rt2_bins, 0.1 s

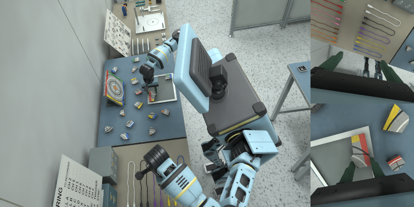R 386 -422 892, 0 0 -100, 99 -14 0, 45. L 418 271 1172, -1 0 -100, 0 -100 0, 110. Base. Camera 372 616 2158, 1 -59 -80, -97 19 -15

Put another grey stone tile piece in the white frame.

0 128 128 128 128 128 129 114 128 128 128 128 128 128 0 128 128 128
